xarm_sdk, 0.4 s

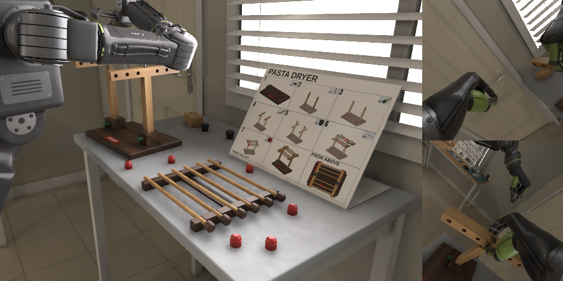R 419 150 277, 5 21 -98, 9 97 22, 23, tips 15 27 124, 23 65 125, 6 65 125, -10 43 56, -22 41 51. L 471 350 337, 40 -14 -91, -85 31 -42, 0, tips 14 -45 124, 17 -53 125, 6 -45 63, -10 -43 56, -22 -42 51. Base. Camera -296 -926 401, 72 61 -33, 65 -76 0
right.set_servo_cartesian([419.5, 150.0, 277.1, 167.6, 1.7, 174.5])
right.set_gripper_position(206)
right.move_thumb(14.6, 26.9, 123.8)
right.move_index(23.2, 65.1, 125.1)
right.move_middle(6.0, 65.2, 125.4)
right.move_ring(-10.0, 43.0, 55.6)
right.move_little(-21.9, 41.4, 50.8)
left.set_servo_cartesian([471.4, 350.1, 337.2, -155.0, 0.2, -110.2])
left.set_gripper_position(0)
left.move_thumb(13.8, -44.6, 124.0)
left.move_index(16.9, -52.8, 125.5)
left.move_middle(6.1, -44.7, 63.0)
left.move_ring(-10.0, -43.4, 55.7)
left.move_little(-21.8, -41.7, 51.0)
base.move(0.0, 0.0, 0.0)

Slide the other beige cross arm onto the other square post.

right.set_servo_cartesian([419.2, 150.1, 260.7, 167.8, 1.5, 175.1])
right.set_gripper_position(77)
right.move_thumb(16.2, 48.8, 116.9)
right.move_index(21.8, 54.7, 122.2)
right.move_middle(5.6, 55.6, 121.1)
right.move_ring(-10.3, 42.4, 56.1)
right.move_little(-21.1, 40.5, 51.6)
left.set_servo_cartesian([471.4, 350.3, 337.1, -155.1, 0.2, -110.2])
left.move_thumb(17.2, -66.2, 114.3)
left.move_index(20.7, -30.5, 114.6)
left.move_middle(6.1, -44.4, 63.2)
left.move_ring(-10.2, -43.1, 55.6)
left.move_little(-21.3, -41.2, 51.4)
base.move(0.1, 0.1, 0.0)
